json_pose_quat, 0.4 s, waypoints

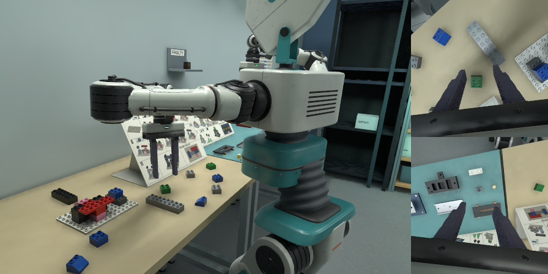R 430 -260 293, 0 0 -100, 0 100 0, 57. L 275 316 89, -13 4 -99, 18 98 1, 56. Base. Camera -449 770 438, 73 -63 -25, -64 -76 4
{"right": {"position": [0.430, -0.260, 0.293], "rotation": [0.002, 0.000, 1.000, -0.002], "gripper": 0.057}, "left": {"position": [0.275, 0.316, 0.089], "rotation": [0.068, -0.090, -0.994, -0.013], "gripper": 0.056}, "base": [0.000, 0.000, 0.000]}

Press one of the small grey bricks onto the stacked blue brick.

{"right": {"rotation": [0.001, 0.000, 1.000, -0.001]}, "left": {"position": [0.214, 0.170, 0.080], "rotation": [0.114, -0.273, -0.955, -0.033]}}
